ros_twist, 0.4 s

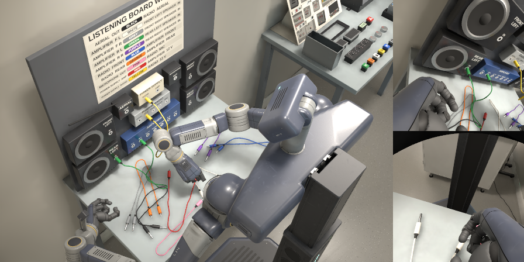R 369 24 99, 7 -40 -92, -99 10 -12, 12, tips 17 28 107, 17 66 108, 6 43 74, -10 40 66, -21 39 59. L 433 368 193, -15 -93 -34, -96 6 26, 12, tips 18 -28 107, 17 -67 108, 6 -43 74, -10 -40 66, -22 -39 59. Base. Camera -272 718 1571, 42 -45 -79, -71 -70 2

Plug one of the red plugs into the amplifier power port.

right_twist: {linear: {x: 0.001, y: 0.001, z: -0.038}, angular: {x: -0.10, y: 0.13, z: 0.71}}
right_gripper: {position: 0.012}
right_thumb: {thumb_x: 0.000, thumb_y: 0.000, thumb_z: 0.000}
right_index: {index_x: 0.000, index_y: 0.000, index_z: 0.000}
right_middle: {middle_x: 0.000, middle_y: 0.000, middle_z: 0.000}
right_ring: {ring_x: 0.000, ring_y: 0.000, ring_z: 0.000}
right_little: {little_x: 0.000, little_y: 0.000, little_z: 0.000}
left_twist: {linear: {x: 0.000, y: 0.000, z: 0.000}, angular: {x: 0.00, y: 0.00, z: 0.00}}
left_gripper: {position: 0.012}
left_thumb: {thumb_x: 0.000, thumb_y: 0.000, thumb_z: 0.000}
left_index: {index_x: 0.000, index_y: 0.000, index_z: 0.000}
left_middle: {middle_x: 0.000, middle_y: 0.000, middle_z: 0.000}
left_ring: {ring_x: 0.000, ring_y: 0.000, ring_z: 0.000}
left_little: {little_x: 0.000, little_y: 0.000, little_z: 0.000}
cmd_vel: {linear: {x: 0.000, y: 0.000}, angular: {z: 0.000}}
